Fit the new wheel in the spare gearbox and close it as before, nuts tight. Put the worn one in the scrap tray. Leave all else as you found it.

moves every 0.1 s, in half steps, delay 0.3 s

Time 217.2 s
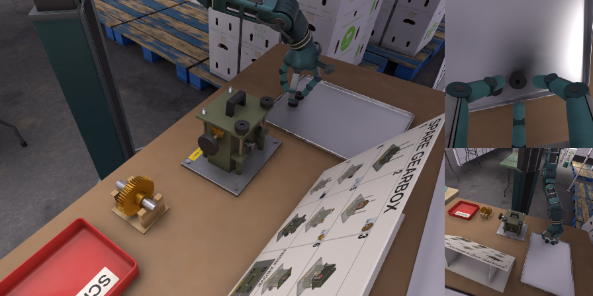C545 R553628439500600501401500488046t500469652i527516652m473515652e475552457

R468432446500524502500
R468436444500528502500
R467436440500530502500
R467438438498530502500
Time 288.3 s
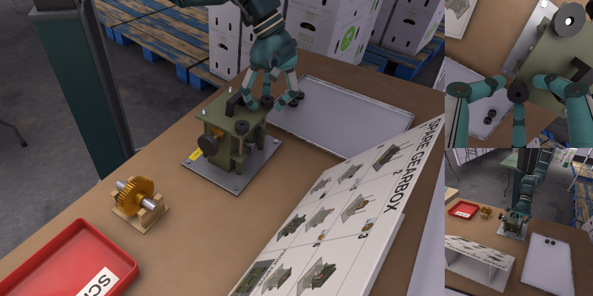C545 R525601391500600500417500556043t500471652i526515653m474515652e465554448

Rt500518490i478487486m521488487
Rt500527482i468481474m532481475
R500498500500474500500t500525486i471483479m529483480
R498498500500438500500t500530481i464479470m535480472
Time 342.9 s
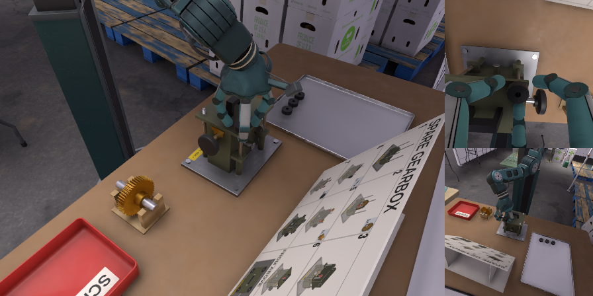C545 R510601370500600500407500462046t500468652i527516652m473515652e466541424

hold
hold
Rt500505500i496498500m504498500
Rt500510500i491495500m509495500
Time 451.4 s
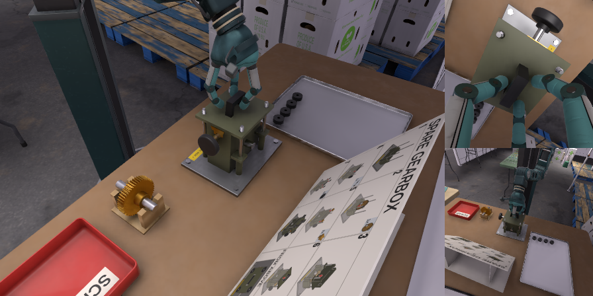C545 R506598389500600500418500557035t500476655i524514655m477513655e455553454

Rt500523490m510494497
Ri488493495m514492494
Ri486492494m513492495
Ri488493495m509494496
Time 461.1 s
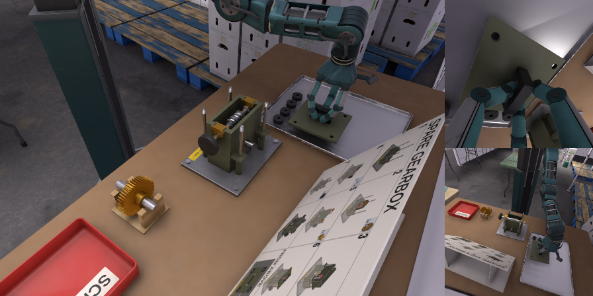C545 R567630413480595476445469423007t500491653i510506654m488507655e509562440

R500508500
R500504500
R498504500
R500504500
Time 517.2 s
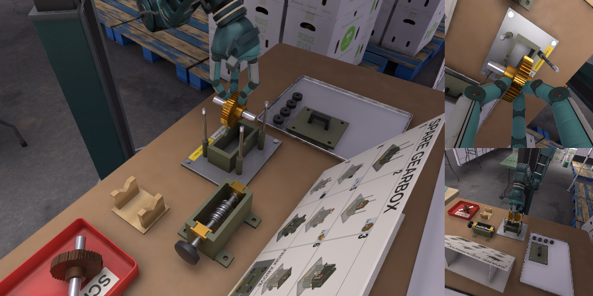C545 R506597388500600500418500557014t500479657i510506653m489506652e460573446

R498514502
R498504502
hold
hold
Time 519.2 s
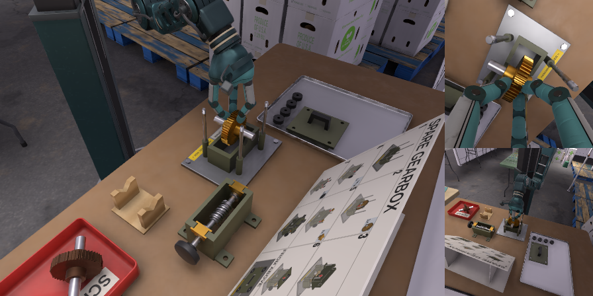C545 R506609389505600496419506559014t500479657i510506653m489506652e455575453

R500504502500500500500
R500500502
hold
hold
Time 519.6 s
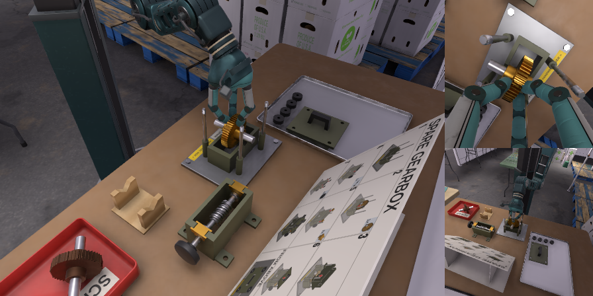C545 R506611389506600496419507559014t500479657i510506653m489506652e454575454

hold
R500494502498500498500
R500498502
R500500502
R498500502500500498500
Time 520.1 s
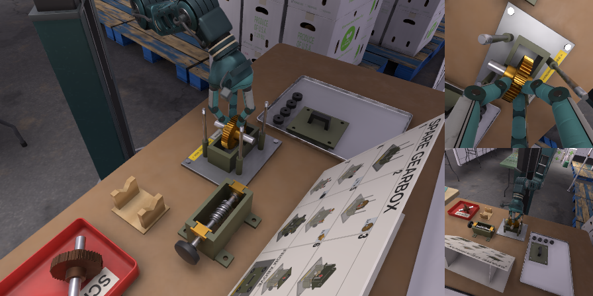C545 R506612389506600496419507559014t500479657i510506653m489506652e454575455

R498498500
R498500500
R498502502
hold
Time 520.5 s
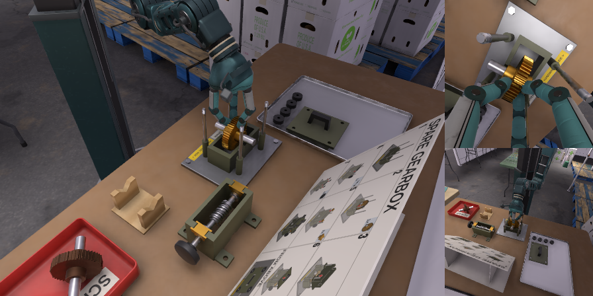C545 R506613389507600495419508559013t500479657i510506653m489506652e453575455

R500500500
hold
Ri498499500m502499500
Ri497498500m504498500
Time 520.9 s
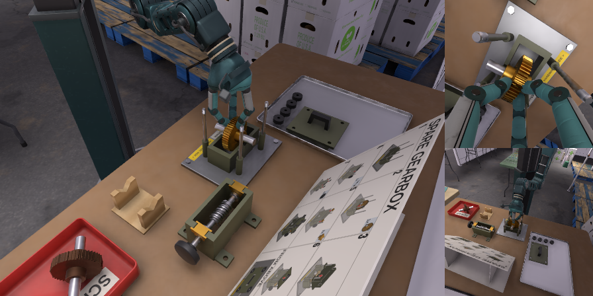C545 R506613389507600495419509559013t500479656i510506653m489506652e453575456

R500498500i495497500m506496500
R500496500i493496498m509495498
Ri491495496m511494496
R500494500i490494494m513493493
hold
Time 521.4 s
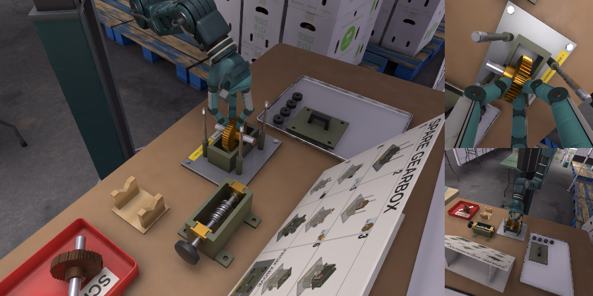C545 R506613389507600495419509559014t500479657i511506655m489506655e453575456

R498496500
R498498500
R500500500
R500500500
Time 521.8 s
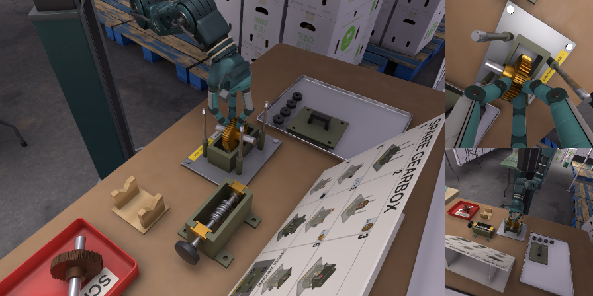C545 R506613389507600495419508559013t500479657i510506654m490506655e453575456

R500502498
hold
hold
R502498498
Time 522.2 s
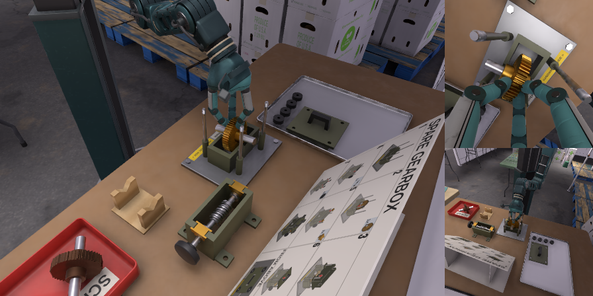C545 R506613389507600495419509559013t500479657i510506654m490506655e453575456

R502496498
R500494498
R500492498
R500490500
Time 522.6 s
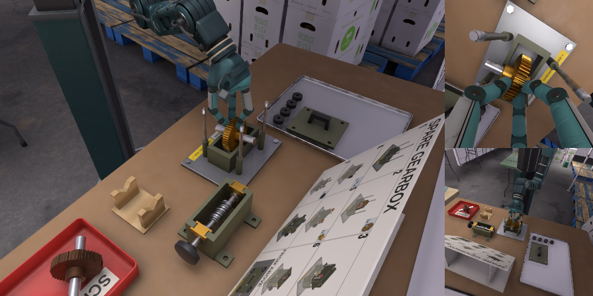C545 R506613389507600495419509559013t500479657i510506654m490506655e453575456

R500488500
R498488500
hold
hold
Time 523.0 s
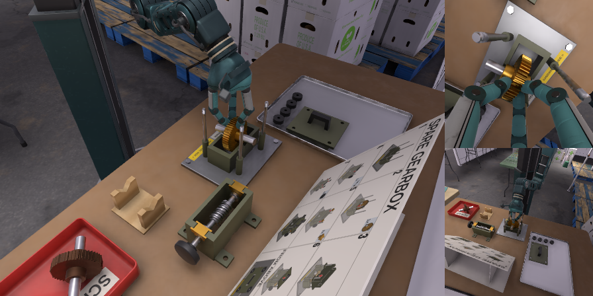C545 R506613389507600495419508559013t500479657i510506654m490506655e453575456

R500492502
hold
R500492502500498502500
R500492502
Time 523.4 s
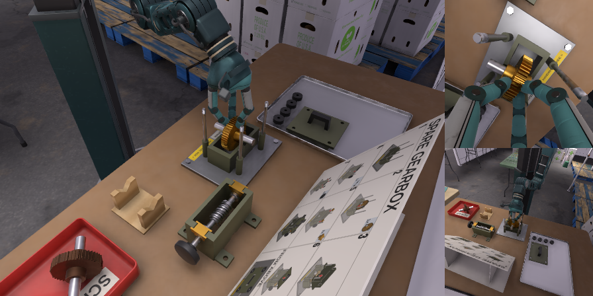C545 R506612389507600495419508559013t500479657i510506654m490506655e453575456

R500494502
R498498502500500500500
hold
R498496502
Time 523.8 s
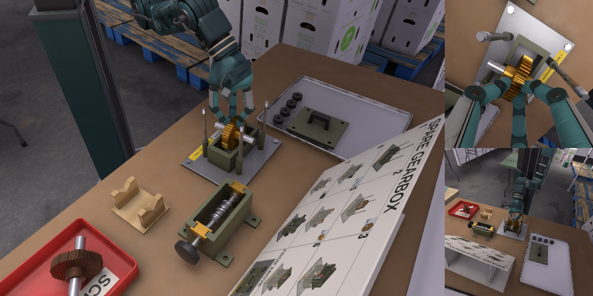C545 R506612389506600496419507558013t500479657i510506654m490506655e454575455

R498496500
R498496500
hold
hold
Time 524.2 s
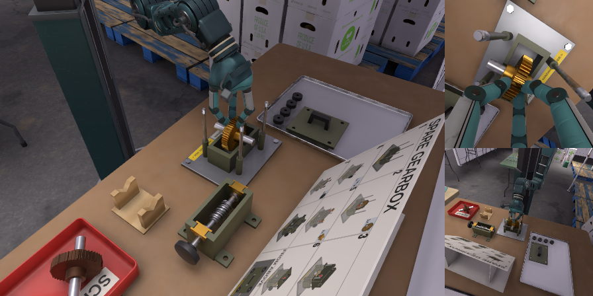C545 R506613389505600496419507558013t500479657i510506654m490506655e454575455

R500494502
R500496502500500500500
R498498500
R500498498
R500498500500500500500
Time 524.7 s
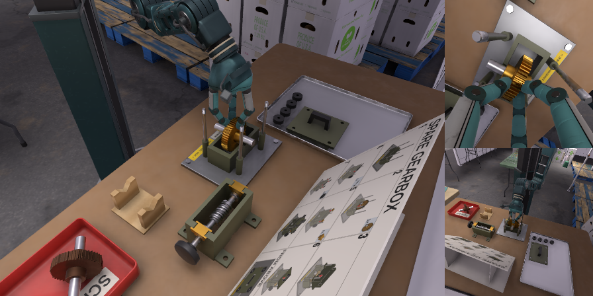C545 R506613389505600496419507558013t500479657i510506654m490506655e454575455

R500498502
hold
R500496500500500500500
R498498500
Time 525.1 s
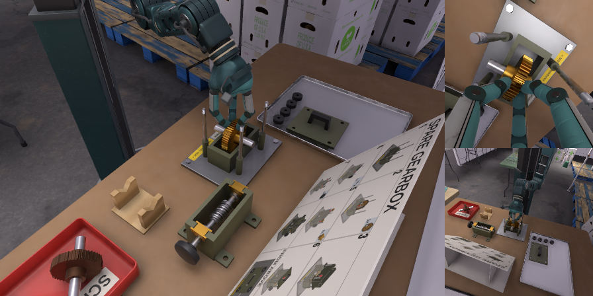C545 R506615389505600497419506558013t500479657i510506654m490506655e454575455

R498498502500500500500
R498496502
hold
hold
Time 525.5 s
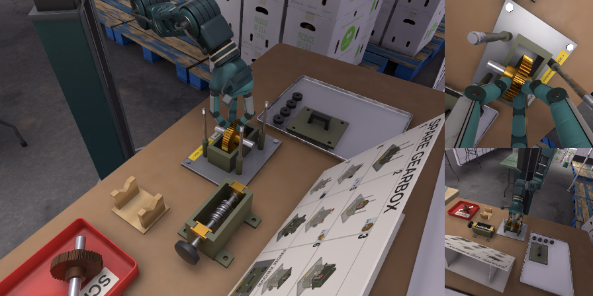C545 R506615389504600497419505558013t500479657i510506654m490506654e454575455

Rt500488498i498499497m501499497
Rt500483501m499501498
Rt500473503i498499497m498501498
Rt500473502i499499498m499501498
R502508500t500473499i499500499m501500499
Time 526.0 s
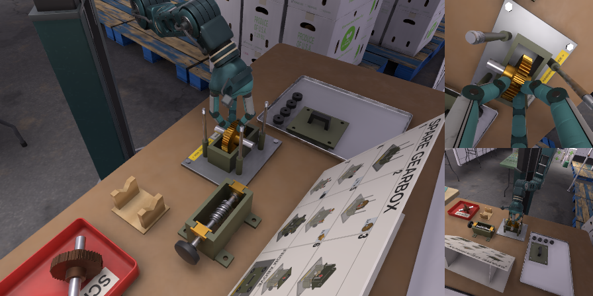C545 R506615389504600497419505558016t500471656i509505652m491505652e454575455

Rt500473496i500500501m501499500
Rt500473495i500500503m502499502
R500494500t500480495i498499502m504498501
Rt500486496i498499502m505497501
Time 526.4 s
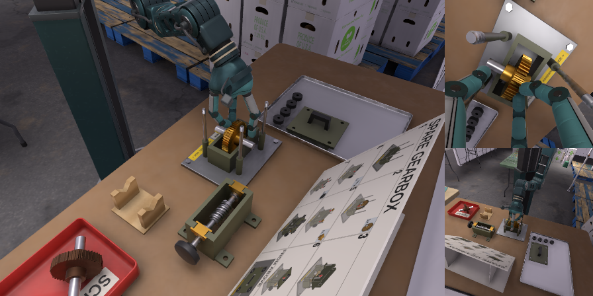C545 R506616389504600497419505558040t500436657i508505651m490506651e454575455

Rt500489496i499499501
Rt500492497i499500499
Rt500493498i500500498m502499498
Rt500494498i503502499m498501498
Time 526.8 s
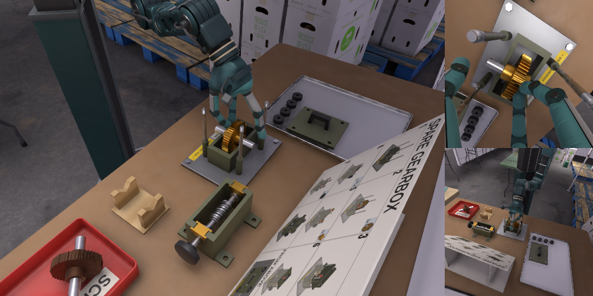C545 R506615389504600497419505558053t500414652i508505654m492504654e454575455

R500496500t500494498i504503499m494504500
R498488500t500493496i503502499m492504500
R496490502i500500499m494504499
R498486502502500502500t500500499i498499500m501500499
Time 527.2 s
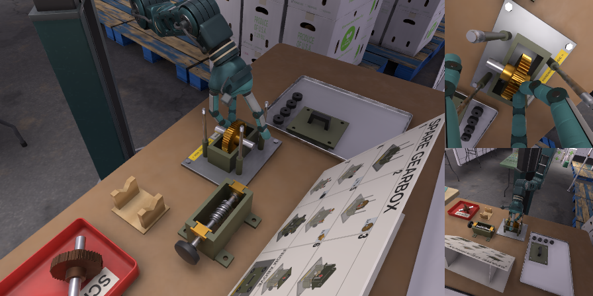C545 R506615389504600497419506558062t500405648i510506653m491505653e454575455

R498472502t500503502m504498500
R500460500502500502500t500504502
R500456500502500504500t500503502i499499500m503498500
R500454500502498504500t500503501m502499500
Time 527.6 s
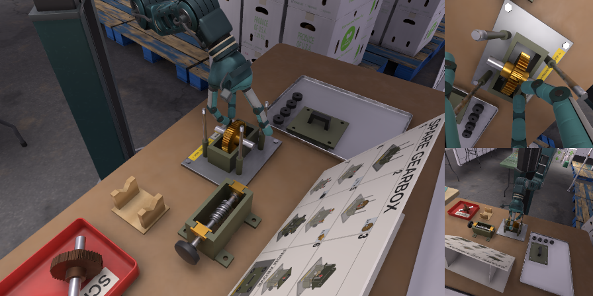C545 R505610390504600498419505558066t500402647i510506652m488507652e455575454

R502454496502498504500
R499458490502500504500
R494468474
R488480455
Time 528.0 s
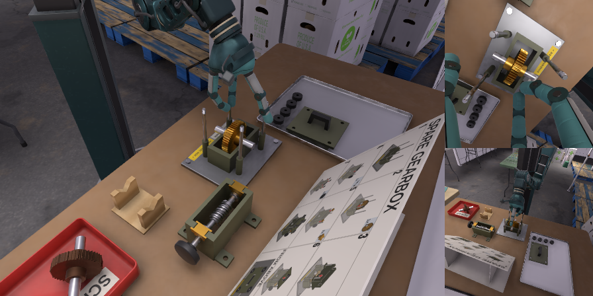C545 R505600389501600499418502557060t500406649i509505652m491505653e458574449

R483492441
R479500431
R476502426500498500500
R478502425
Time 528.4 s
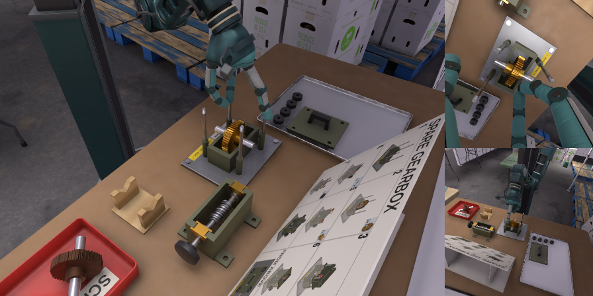C545 R503596381500600500418501558060t500406649i509505652m491505653e460571441

R480500427
R480498427
R480500427
R481504431
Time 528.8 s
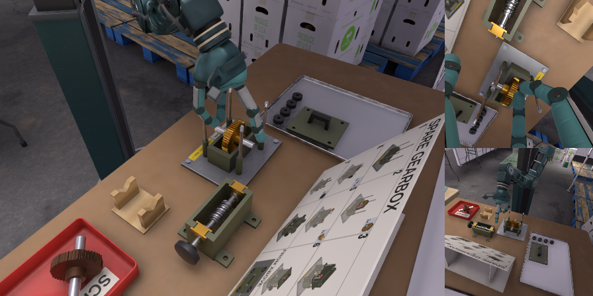C545 R498596364500600500418500557060t500406649i509505652m491505653e461566430

R483510439
R486518451
R487530465
R492538477
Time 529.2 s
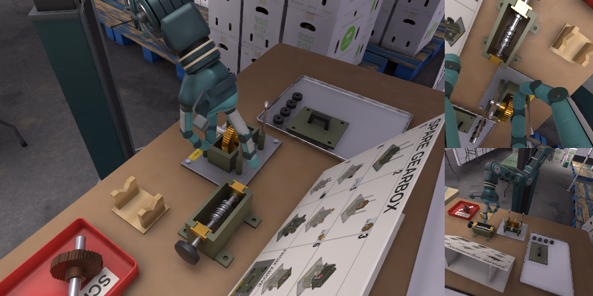C545 R494597349500600500418500557060t500406649i509505652m491505653e461560419

R493542483
R493544483
R495544482
R497540484
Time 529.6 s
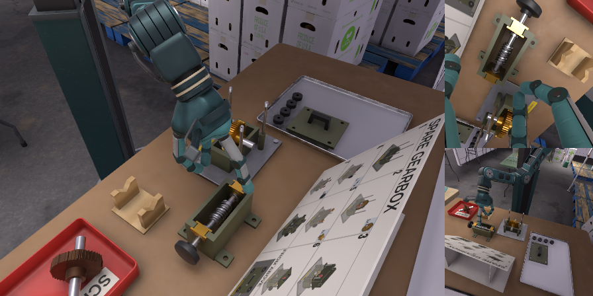C545 R492605343500600500418500557060t500406649i509505652m491505653e460558416

R497526490
hold
hold
hold
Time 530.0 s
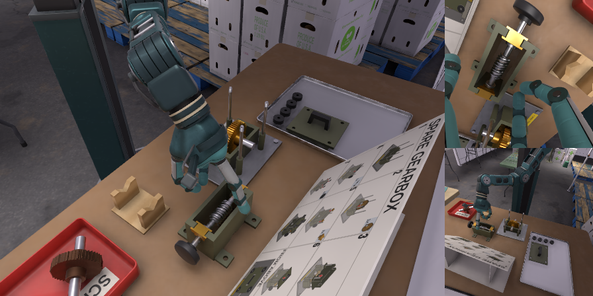C545 R491613339500600500418500557060t500406649i509505652m491505653e460556413

hold
hold
hold
R502502500
hold
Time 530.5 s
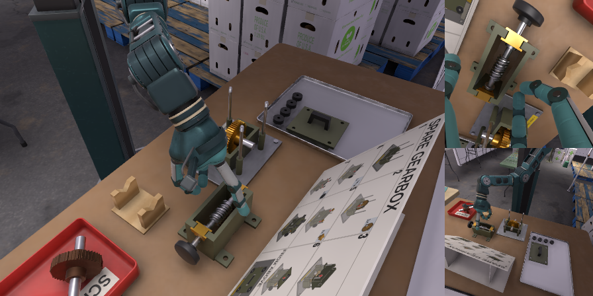C545 R491613339500600500418501557060t500406649i509505652m491505653e460557414

hold
hold
R500512502t500501501
R500524504500502500500
R502530504
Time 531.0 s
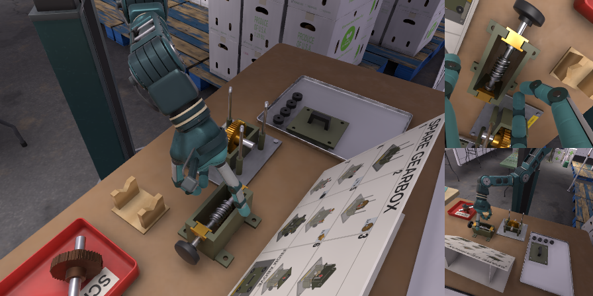C545 R491614339500600500418500557060t500406649i509505652m491505653e460556414

R502530504
R502526502
R502522500
R502520500
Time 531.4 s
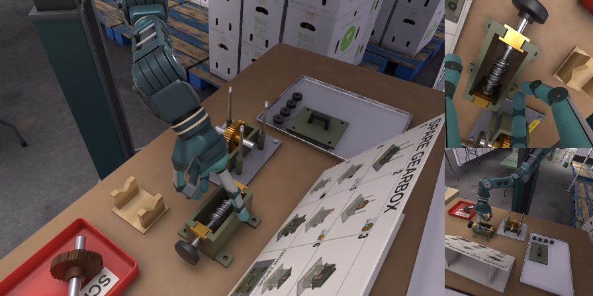C545 R491620340500600500418500558059t500407650i509505652m491505653e460557414

R502518500
R502516498
R502512498
R504508498
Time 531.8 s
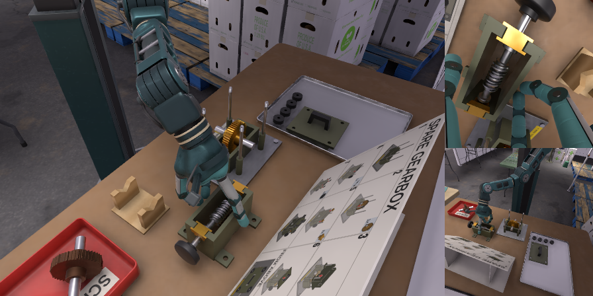C545 R492625340500600500418500558059t500407650i509505652m491505653e460556413

R504506498
hold
R500502500
hold
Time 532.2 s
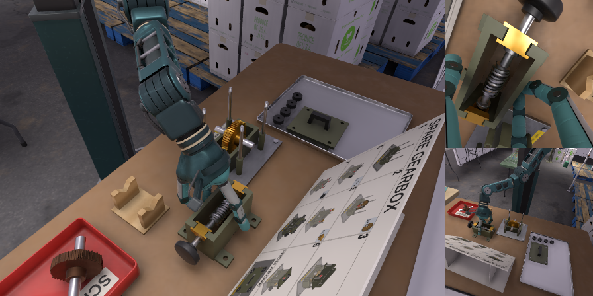C545 R492627339500600500418500558059t500407650i509505652m491505653e461555412

hold
Rt500510503
Rt500522506
Rt500523506
Rt500526504
Rt500533503i499499500m501499499
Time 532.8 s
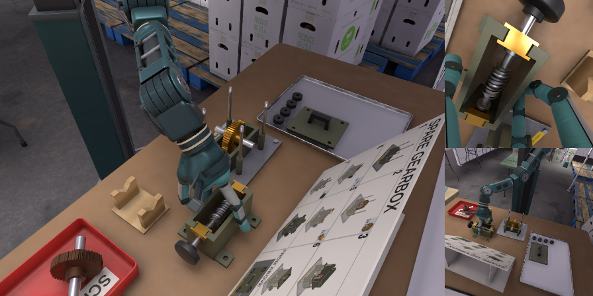C545 R492627339500600500418500558056t500413652i509505652m491505653e461555412

Rt500539502i498499500m502499499
Rt500543501i496498499m504498498
Rt500543500i494496498m506496497
Rt500543499i491495496m509495495
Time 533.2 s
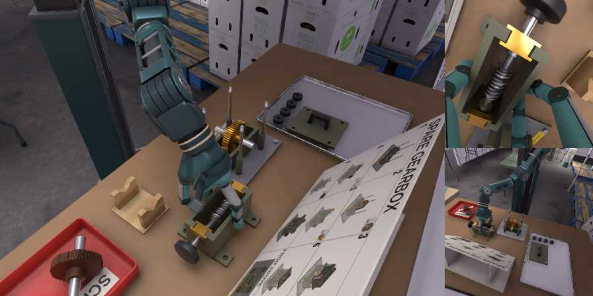C545 R493627339500600500418500558049t500426654i511506653m489506653e461554412

Ri490494495m511494494
hold
hold
R496500502
R496494502
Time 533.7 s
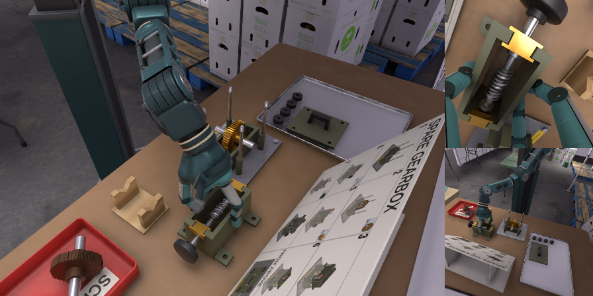C545 R493626339499600500418499558048t500429654i511507654m489507654e461554411

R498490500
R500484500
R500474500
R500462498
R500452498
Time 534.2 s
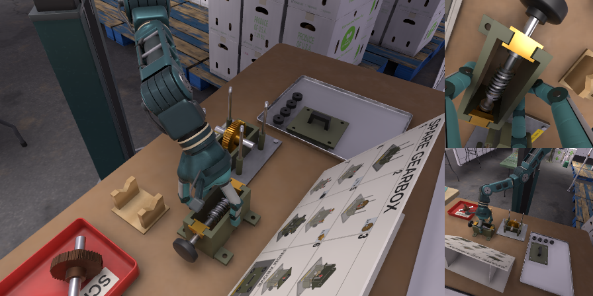C545 R492626340499600501418499558049t500430654i512507655m488507654e461555412

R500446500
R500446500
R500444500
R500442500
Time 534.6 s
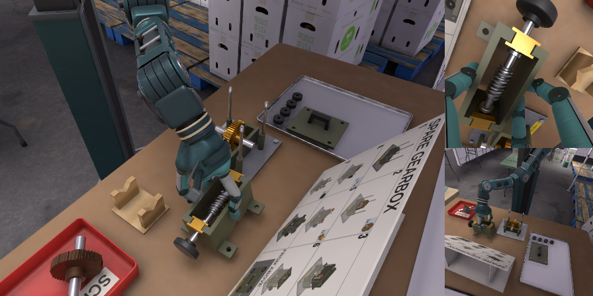C545 R492618340500600501418499558051t500432654i514508656m486508655e461556413

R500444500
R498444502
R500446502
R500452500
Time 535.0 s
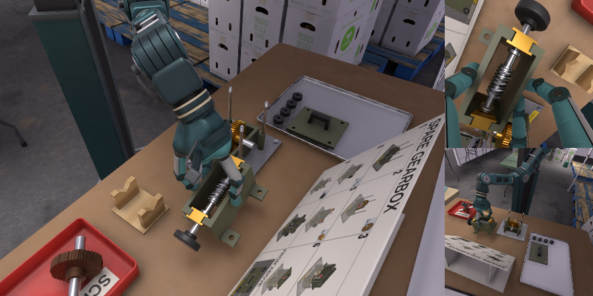C545 R492607340500600500418499558051t500432654i515508656m486508655e461556413

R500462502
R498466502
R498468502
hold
